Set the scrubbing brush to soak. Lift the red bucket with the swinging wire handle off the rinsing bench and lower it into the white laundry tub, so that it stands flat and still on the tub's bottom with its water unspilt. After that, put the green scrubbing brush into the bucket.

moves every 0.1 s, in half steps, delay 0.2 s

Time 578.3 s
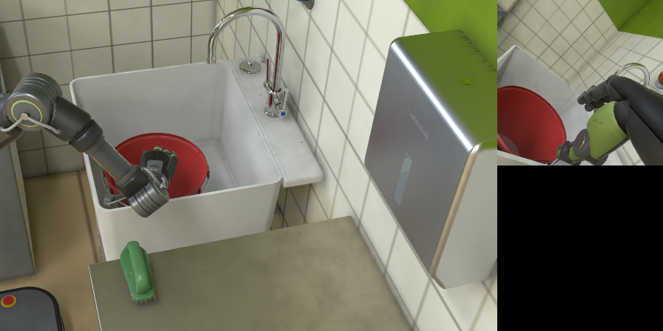C543 R462819582503587550505450587064t516510613i525589613m507590614r489590611l471594593e409743550

R512472474500526500500l500497501
R509480482500518500500l500497501
R504488489500510500500l500498501
Rl500497501
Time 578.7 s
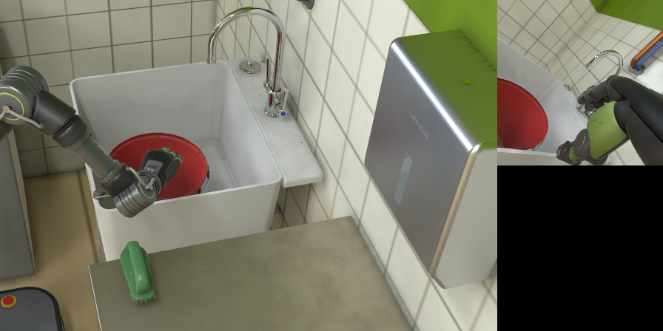C543 R466812575513586548523450583064t516510613i525589613m507590614r489590611l472591594e402737548

R500498500l500498501
Rl500499500e498500492
Rl500501500
hold
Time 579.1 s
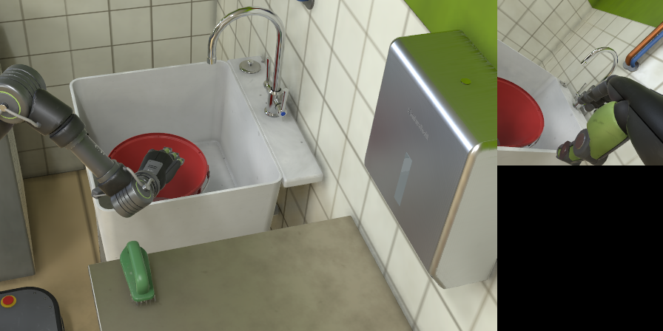C543 R467811573515586548526450583064t516510613i525589613m507590614r489590611l472589595e401736548

hold
hold
hold
R499500503
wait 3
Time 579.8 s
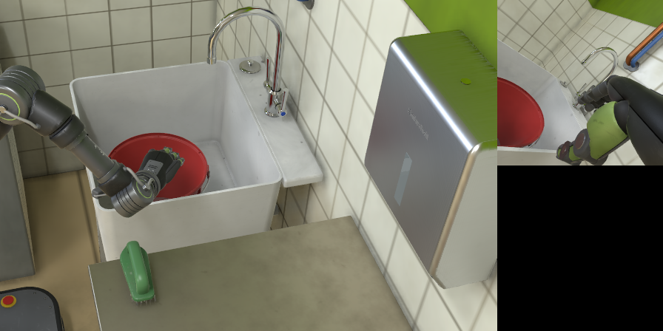C543 R467812574515586548526450583064t516510613i525589613m507590614r489590611l472590595e401736547

hold
R503496505499502498500
R511494515500504496500
R522492527500508491500
R530488541500510487500
R537484551501514482500
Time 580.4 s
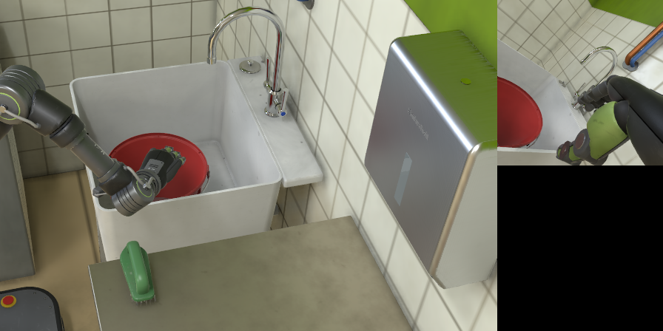C543 R468811575516586548526449582064t516510613i525589613m507590614r489590611l472590595e401736547

R542482562500518480500
R545482569500522480500
R544482576499526483500
R538488582498528486500
